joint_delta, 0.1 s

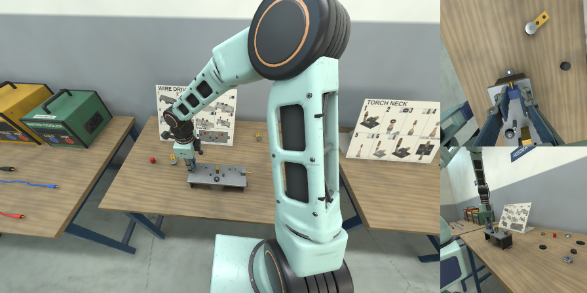R joints -15 32 34 113 -26 43 -27, 361 299 111, 0 -1 -100, 100 2 0, 20. Torso joints 379. Base. Camera -3 143 691, 64 6 -76, 10 -100 0

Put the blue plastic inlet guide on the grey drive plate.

R500498501501501501500510 B500500500
